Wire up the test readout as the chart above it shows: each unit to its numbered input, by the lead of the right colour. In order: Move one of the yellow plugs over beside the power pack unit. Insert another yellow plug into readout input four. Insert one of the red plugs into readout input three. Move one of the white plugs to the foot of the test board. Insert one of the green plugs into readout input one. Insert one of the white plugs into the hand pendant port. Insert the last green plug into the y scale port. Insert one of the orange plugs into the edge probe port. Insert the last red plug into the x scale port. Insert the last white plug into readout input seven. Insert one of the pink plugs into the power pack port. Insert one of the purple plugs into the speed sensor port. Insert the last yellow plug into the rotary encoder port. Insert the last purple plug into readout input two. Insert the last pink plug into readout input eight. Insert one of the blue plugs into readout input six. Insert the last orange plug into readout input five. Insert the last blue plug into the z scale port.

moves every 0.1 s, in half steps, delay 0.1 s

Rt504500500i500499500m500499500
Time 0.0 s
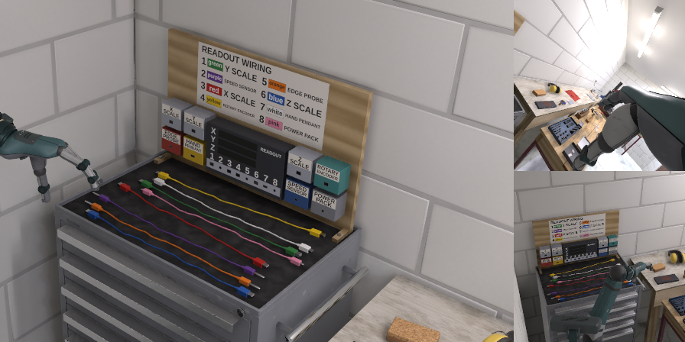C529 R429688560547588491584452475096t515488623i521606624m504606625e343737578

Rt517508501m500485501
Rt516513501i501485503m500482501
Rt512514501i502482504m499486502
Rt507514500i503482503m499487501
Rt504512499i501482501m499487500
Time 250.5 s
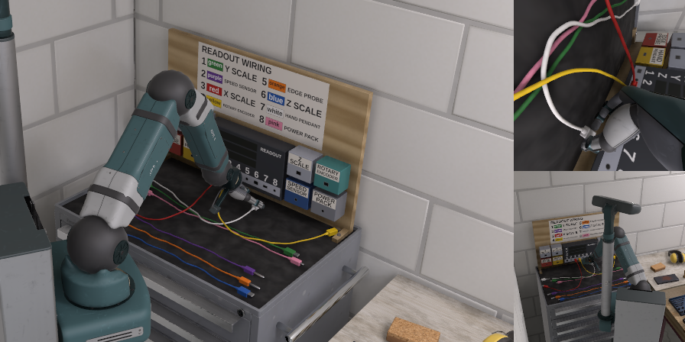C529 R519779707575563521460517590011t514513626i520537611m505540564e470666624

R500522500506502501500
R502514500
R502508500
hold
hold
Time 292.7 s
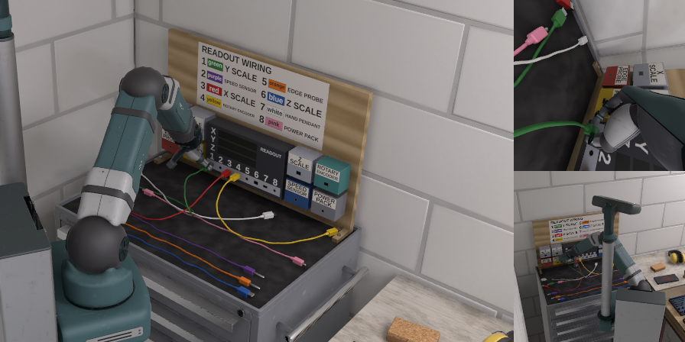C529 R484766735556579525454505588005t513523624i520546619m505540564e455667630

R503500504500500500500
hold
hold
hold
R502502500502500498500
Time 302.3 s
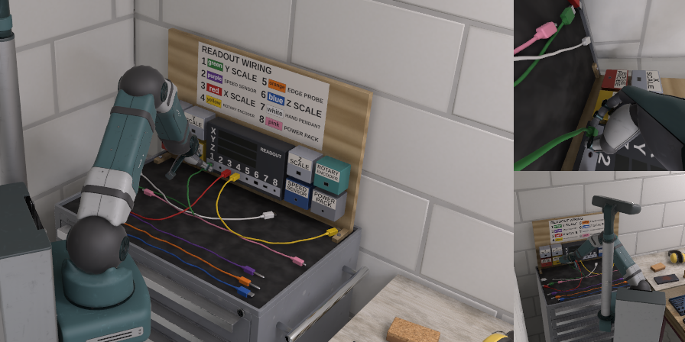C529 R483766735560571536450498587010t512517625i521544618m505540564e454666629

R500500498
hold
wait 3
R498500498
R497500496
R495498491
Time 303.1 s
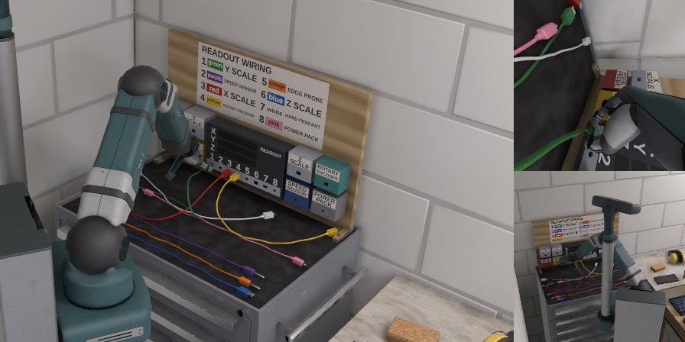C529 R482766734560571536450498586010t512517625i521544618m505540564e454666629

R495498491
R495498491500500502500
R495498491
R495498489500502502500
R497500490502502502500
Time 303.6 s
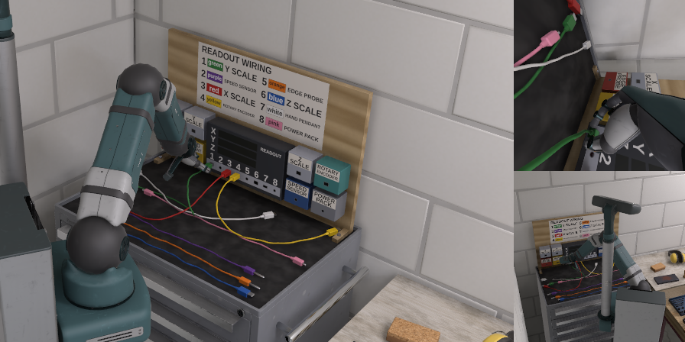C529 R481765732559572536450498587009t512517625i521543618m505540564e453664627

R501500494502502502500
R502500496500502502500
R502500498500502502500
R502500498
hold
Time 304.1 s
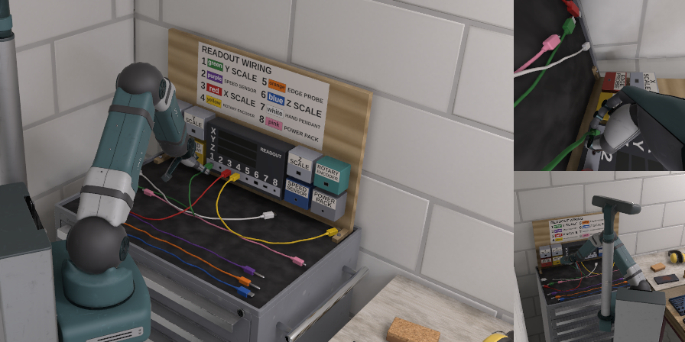C529 R481765731559573536451496587009t512517625i521543618m505540564e453664627

hold
hold
R502500502
hold
hold
hold
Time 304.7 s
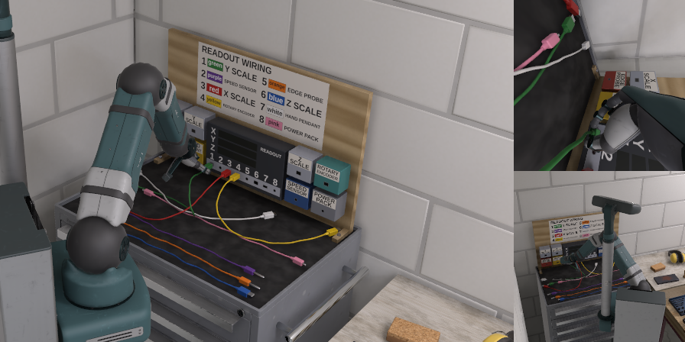C529 R481766731559573536452496587009t512518625i521543618m505540564e454664627

Rt502509500
hold
Rt502509500
Rt502510499
Rt502511499
Rt502512498i499497499
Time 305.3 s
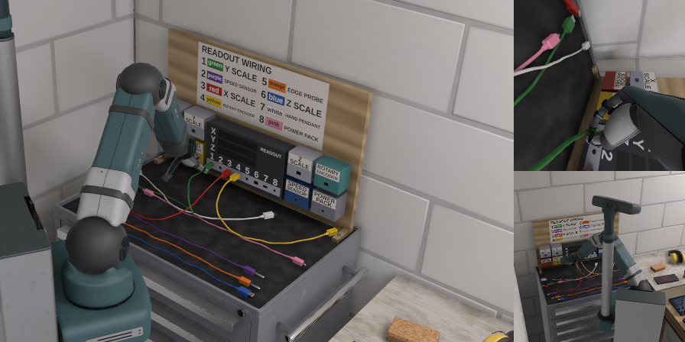C529 R481766731559573536452496587002t514525625i521545619m505540564e454664627

Rt502512498i499495498
Rt502513498
R502500502i499493496
hold
hold
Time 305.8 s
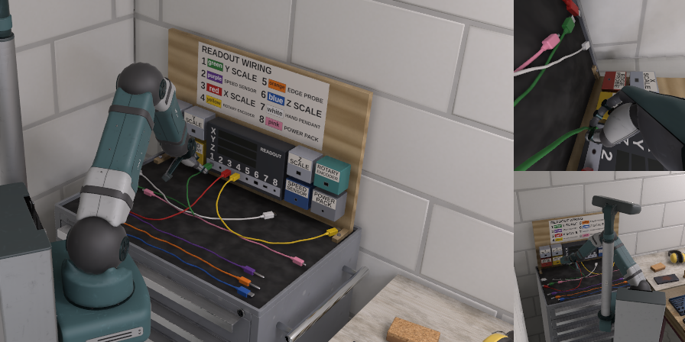C529 R481765731559573536452496587001t516527626i522546620m505540564e454664627

R501500504
R503500506
R505500507
R507500509
R507500511
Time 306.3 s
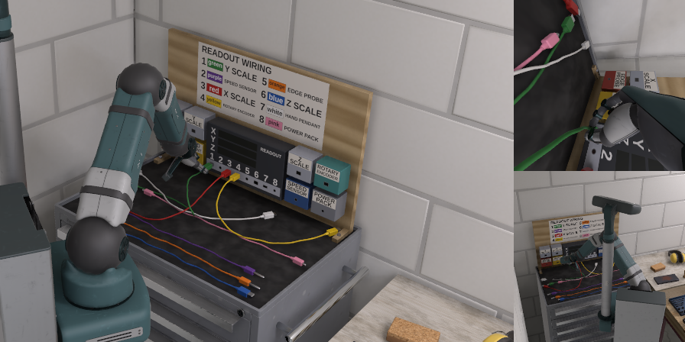C529 R482765731559573535452497588001t517527626i522546620m505540564e454664627

R508500513t498506498i498495497
R508500515t498509497i498494496
R508502515t497510497i498493496
R508502515t497516496i498493496
R508500517t497517496i498493496
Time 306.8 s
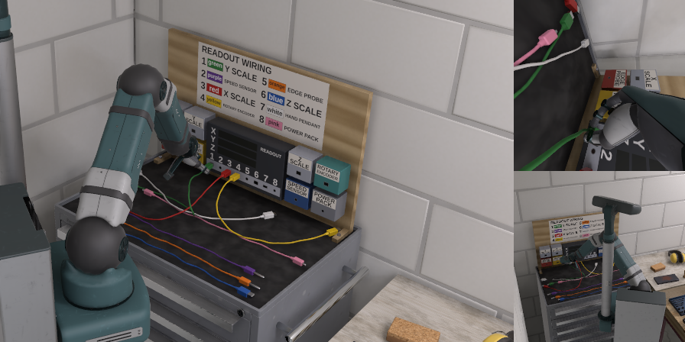C529 R482765732559573535452497588003t517524625i522544618m505540564e454665628

R510502517t498513497
R510502519502500498500
R510502517
hold
R508504515
hold
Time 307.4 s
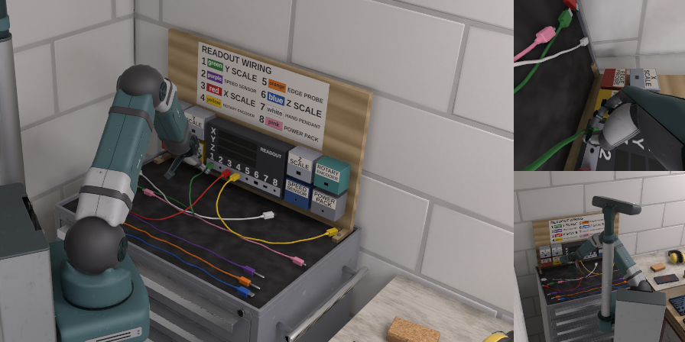C529 R483765733559573535452497588005t520522625i522545619m505540564e454665628

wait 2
R506502517
hold
R504502519
R502502520
R502502520502498500500
hold
R502502518502498498500
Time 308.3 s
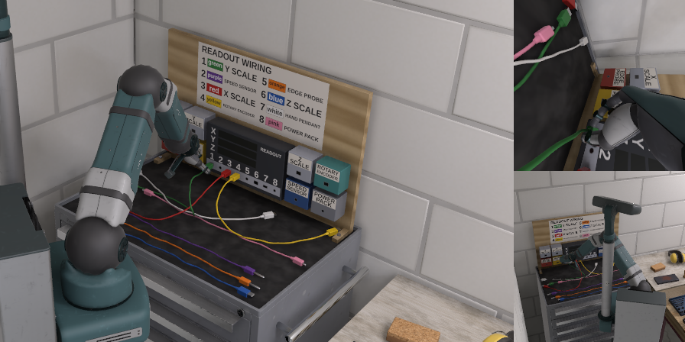C529 R483765733559573534452497588006t521521625i521544618m505540564e454665628

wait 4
R500502518
R498502520
hold
R496502518
R496502518
R494502517502498500500
hold
R496500520t497510499
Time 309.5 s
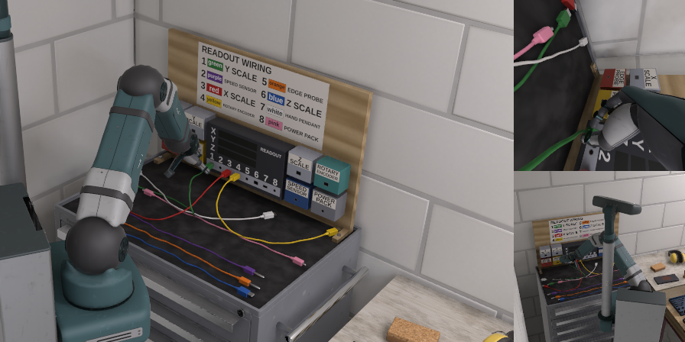C529 R483765734559574534452497588006t521520625i521542617m505540564e454665628

hold
R496504514
R497502508
hold
R499500508t500510499
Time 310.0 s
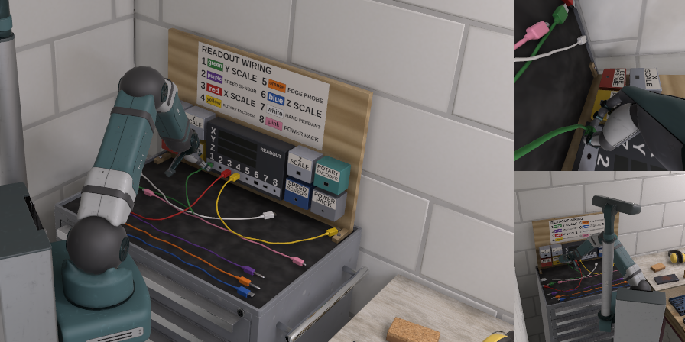C529 R483765736559573535452497588005t517520626i520541616m505540564e454667629

Rt499510499
Rt498511498
hold
Ri499498499
hold
hold
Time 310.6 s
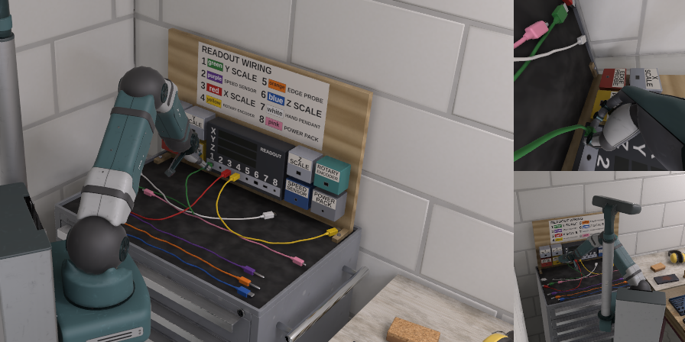C529 R482765736559573535452497587006t515520626i519541617m505540564e454667629

Rt497493500i501500500
Rt497488499i500499499
Rt497487499
Rt498489499i500501500
Rt500499500i500502501
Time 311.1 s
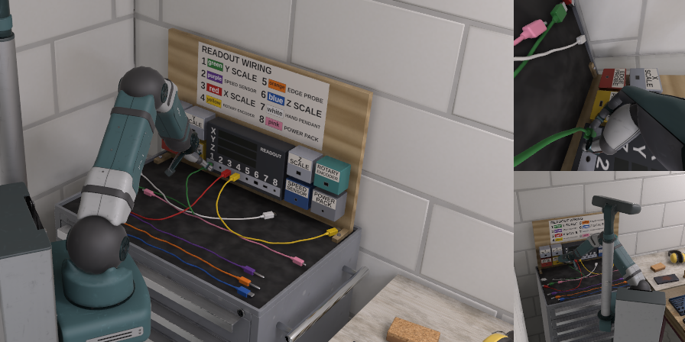C529 R482765737559573535452497587017t512508625i519540616m505540564e454667630

Rt500504500
Rt500506500i500502501
Rt500505500
hold
hold
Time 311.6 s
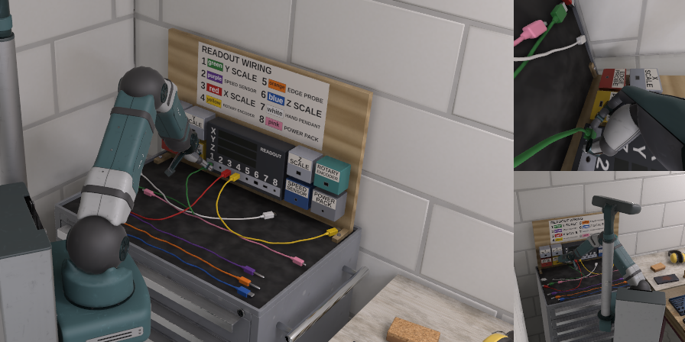C529 R482765737559573535452496587015t512512625i520543617m505540564e454667630

R500500498498500500500t501502499
R499500496496500501500i501500500
R497500492494502503500
R495500491489502505500t501500500
R495502491487502506500
R495502491485502506500
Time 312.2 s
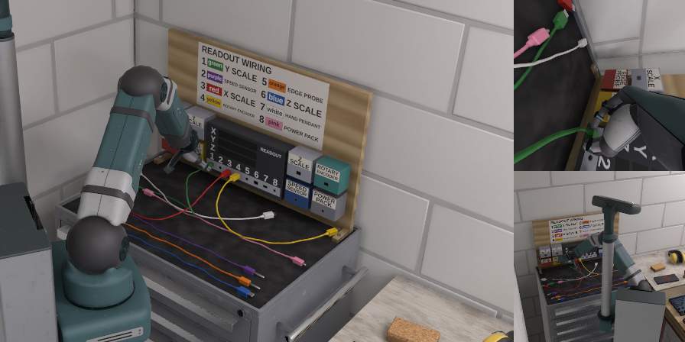C529 R481766735556577529452502588013t513513624i520543617m505540564e454666629

R497500490483502506500t500501500
R497500490483504508500
R501500492483504508500
R505500493485504506500t499500500
R505500495489504505500
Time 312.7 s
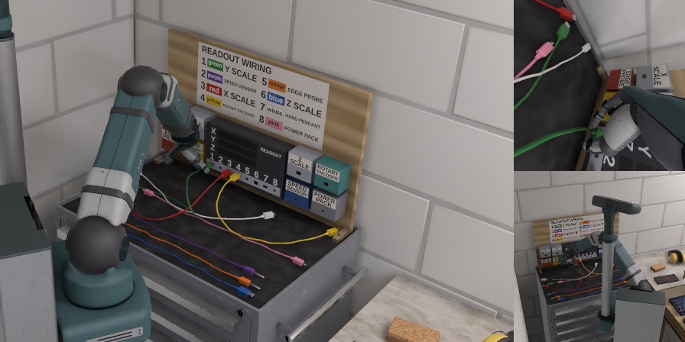C529 R481766732552584514455513588013t513514624i521543617m505540564e454666629

R504500497494502503500
Ri499500501
hold
hold
Rt501510501i500498498
Ri501499498
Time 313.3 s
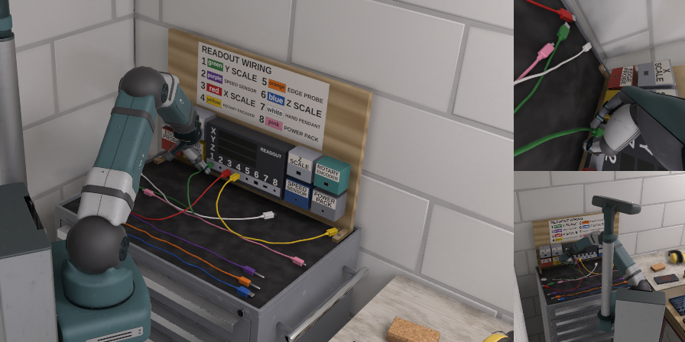C529 R482766732551585512455514588013t513514624i520543618m505540564e454667629

Rt501510501
R500500498t501512500i500499498
Rt502513499i500498497
Ri500498498
Rt502515498i500497498
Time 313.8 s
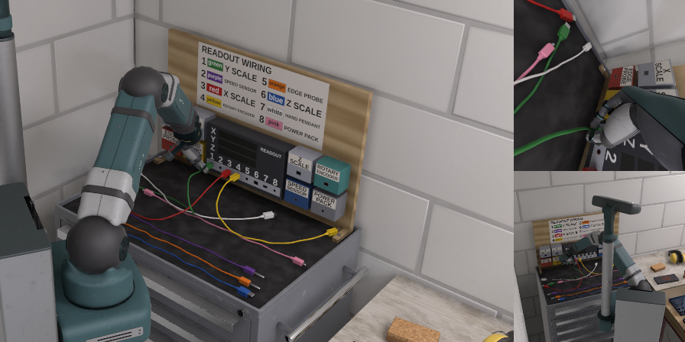C529 R482766731551585512455514588000t514529625i521543616m505540564e454667629

Rt502515497i499495498
Rt502517496i498495499
Rt503521494
R502498502500500500500t504523492i500494498
Ri501492496
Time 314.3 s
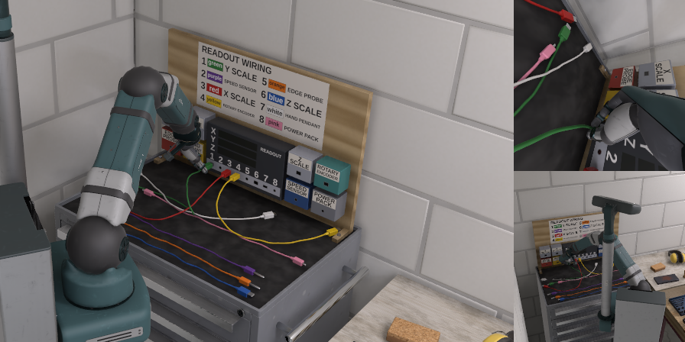C529 R481766731551585512455514588000t514532626i519545618m505540564e454666629

hold
R501500504
R503500506
R505500509
R505500509500500500500
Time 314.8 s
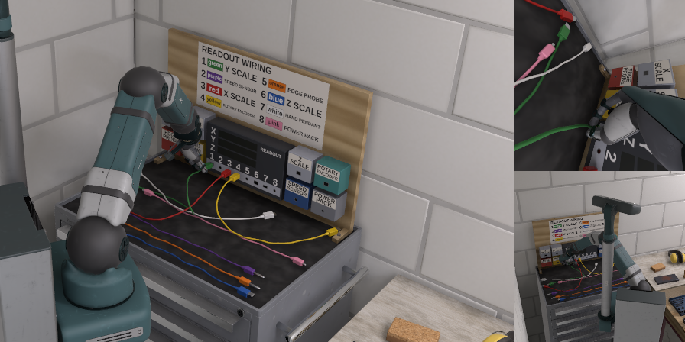C529 R482766731551585512456514588000t516533625i522545619m505540564e455667629

R507498511
R506498513
R506500513
R506500513
R506500513
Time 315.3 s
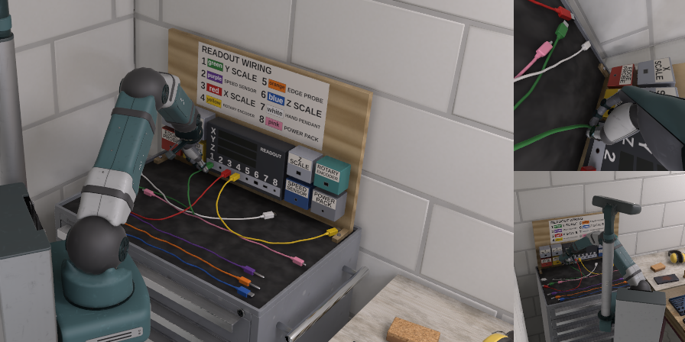C529 R483766732551585511456515589000t516532625i522545618m505540564e455668630

R508500515t499505498i498495496
Rt498507498i497494495
Rt498510497i497492494
Rt498516496i496492494
Rt498518495
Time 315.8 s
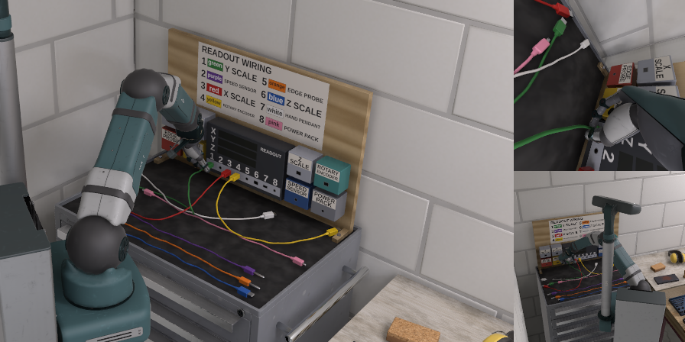C529 R483766733551585511456515589000t515529626i521542616m505540564e455668631

Rt499519495i498493496
hold
hold
R505498507
R503498504
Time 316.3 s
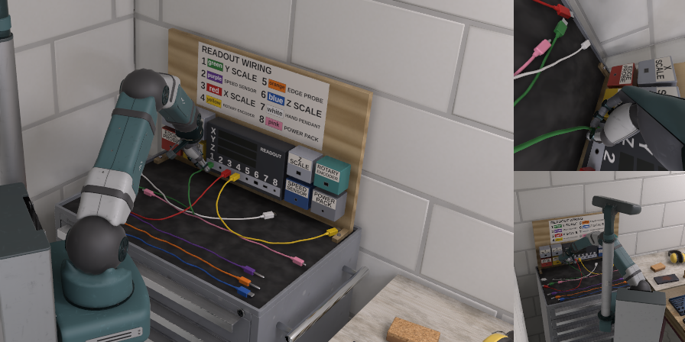C529 R483766733551585511456515588000t514530625i521542616m505540564e455668630

R501498504
R500498502
R498498500
R496498498
R496498498
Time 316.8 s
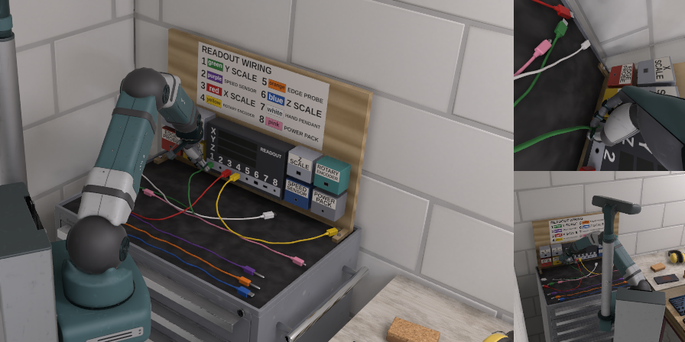C529 R483766732551585512456514589000t513531625i521543617m505540564e455667630

R495498495
hold
Rt501506499i499493496
Rt503510497i499494497
Rt505513497i499496498
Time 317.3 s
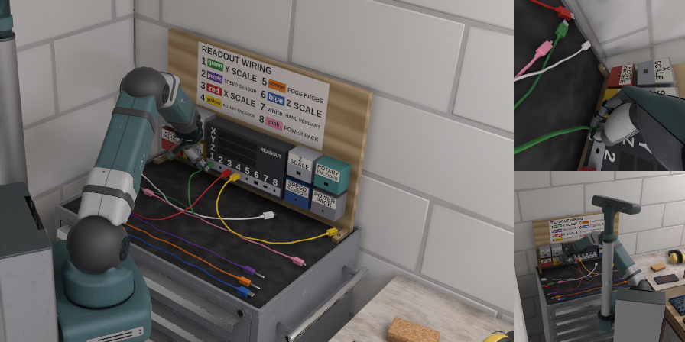C529 R482766732551585512456514589000t512530625i520542617m505540564e455667630

Rt503502498i500501501
Rt500490500i500501502
Rt499483500
Rt499481500
Rt497481499i500499499
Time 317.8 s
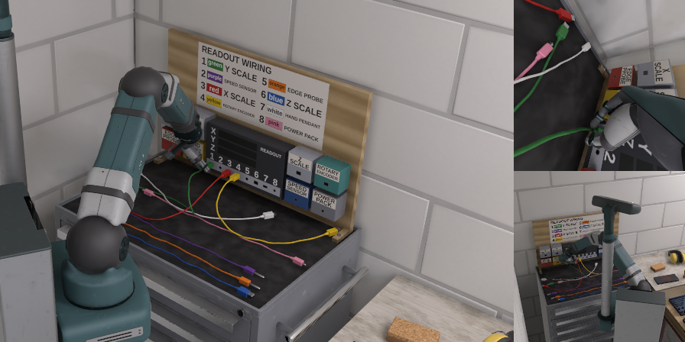C529 R482766732551585512455514588014t511513625i520544619m505540564e454667630

Rt497486498
hold
Rt499498499
hold
hold
hold
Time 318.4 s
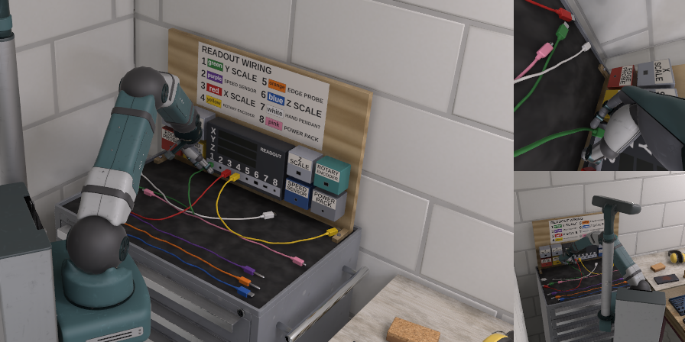C529 R482766732551585512456514588023t509504623i520543618m505540564e454667630

hold
R497482494500502502500
R493464489501504504500
R486456484503512510500
R482460484502520518500
R479472493501524522500t501502500
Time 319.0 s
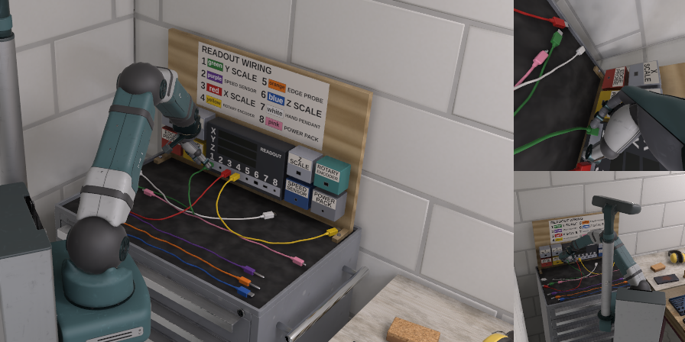C529 R479758729545589509463510592023t509504623i520543618m505540564e453661625

R473484503501526524500t501503500
R473490509499526524500
R470492512499528524500t500502500
R470494514499528524500
R470496516499528524500
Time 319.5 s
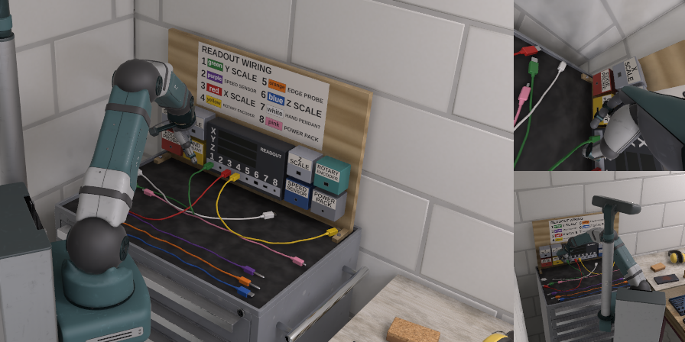C529 R471755731525597500485504599019t510507624i520543618m505540564e451662626

R470498516499528524500
R471500519499528522500
R471500519499528522500
R472500517499528522500
R476500515501528522500
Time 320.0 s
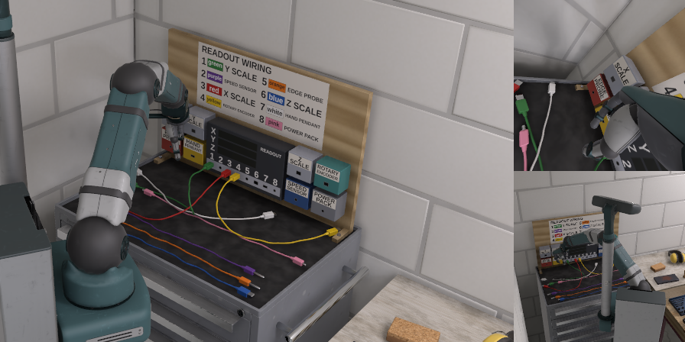C529 R463755735504600495508505600019t510507624i520543618m505540564e450665629

R478502515502528520500
R478506515500528520500
R478510513499530522500
R478512513502530520500
R478516513502530520500
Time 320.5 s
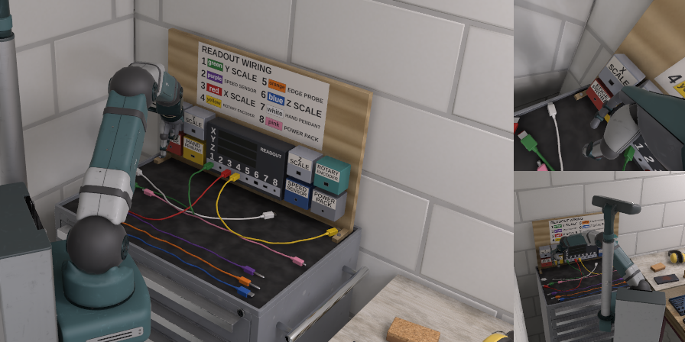C529 R456757739483598496534509594019t510507624i520543618m505540564e448669632

R478520515502530520500
R476522515502530520500
R476526515500530520500
R476526515500530520500
R476530515502530520500
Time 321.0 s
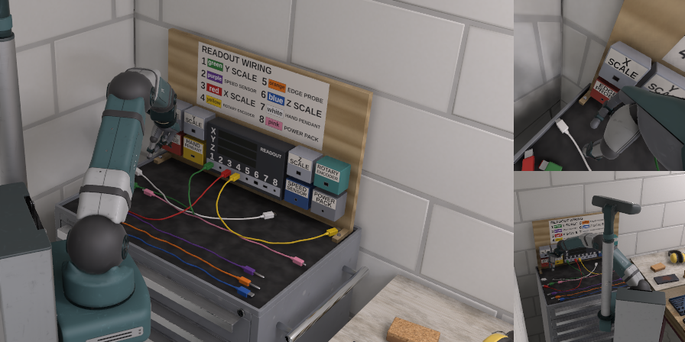C529 R448763744462592505558520579019t510507624i520543618m505540564e446674636

R476532515502530520500
R476542517502530520500
R475552521500528518500
R479550520500522516500
R484540514501516512500
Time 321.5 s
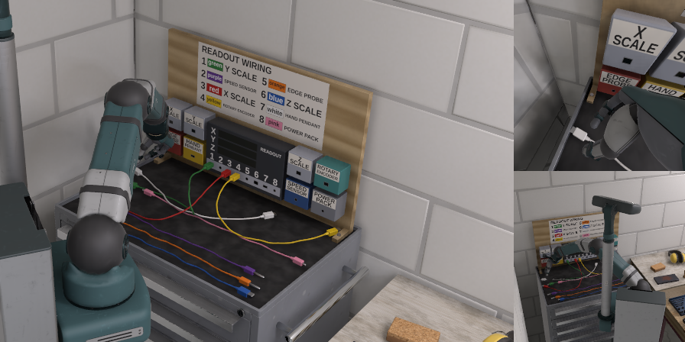C529 R441775749449584517572531562019t510507624i520543618m505540564e444683641

R493520505501510506500
R500506500
hold
hold
R500500500
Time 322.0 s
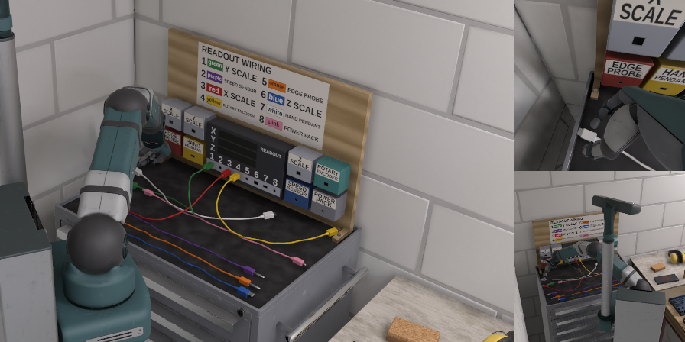C529 R440777750448583519574533559019t510507624i520543618m505540564e444685642

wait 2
R500504498
R502508498
R502512498
R502512498
R500512498
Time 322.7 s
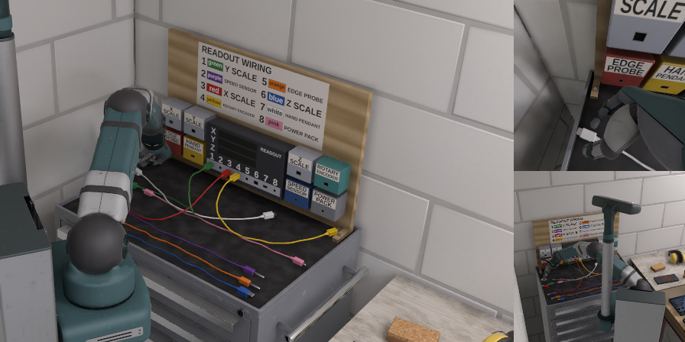C529 R440779750448583519574533559019t510507624i520543618m505540564e444686643

R500512498
R500512498
R500512498
hold
R500502500
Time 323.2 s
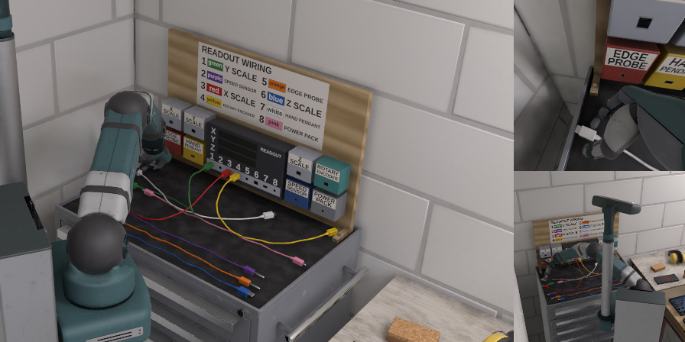C529 R440783750448583519574533559019t510507624i520543618m505540564e444687643

hold
hold
Rt501509501
hold
Rt501509501
Rt501510500
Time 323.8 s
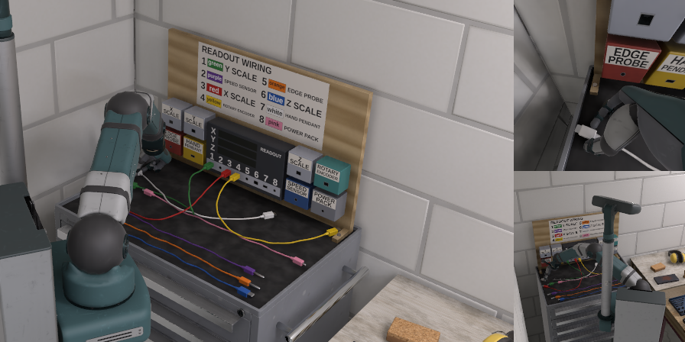C529 R440783750448583519574533559011t511515625i520543618m505540564e444687643

Rt502510500
Rt502511500i500499499
Rt503511499
Rt503513499i500497498
Rt503512499i500495497
Ri500493496
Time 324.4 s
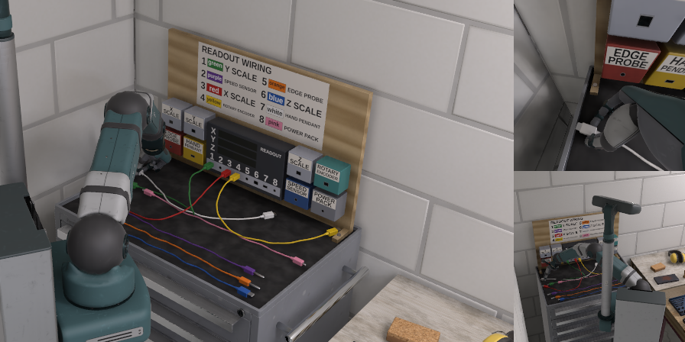C529 R440782750448583519574533559007t512521625i521546619m505540564e444687643

hold
hold
hold
R505490495500502500500
R512480487498506502500
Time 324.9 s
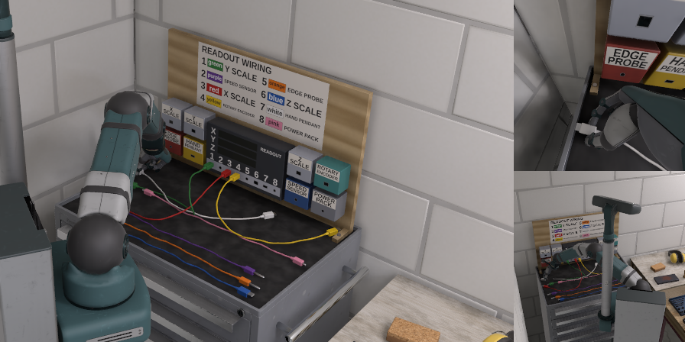C529 R440782749447583519574533558005t512522625i524544619m505540564e444686643

R521474478495514507500
R524476473493522511500
R522484472492528513500
R517492476492530515500
R515496480492530515500
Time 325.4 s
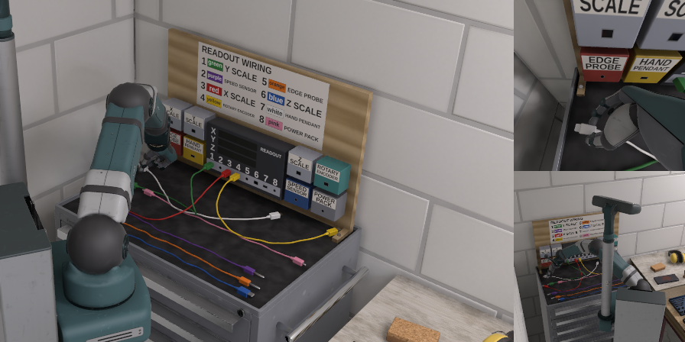C529 R445777744444579525580543542005t511522625i524545619m505540564e446679639

R514498482490530515500
R512498481492530513500
R510496483492530513500
R510498483492532513500
R510500485492532513500
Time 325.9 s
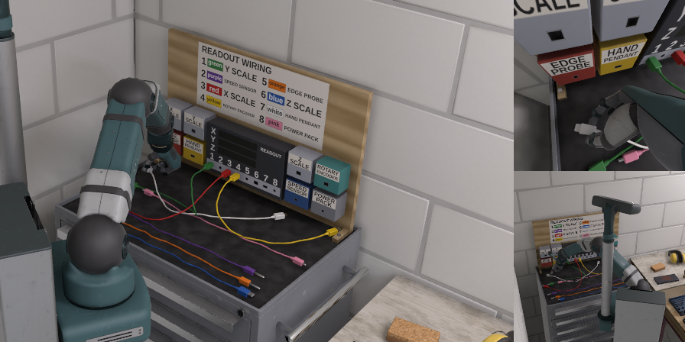C529 R448776739443574536582556515005t511522625i524545619m505540564e447676637

R510500483492530513500
R510498483493530511500
R512500481491532511500
R514500482491532511500
R514502484489530509500
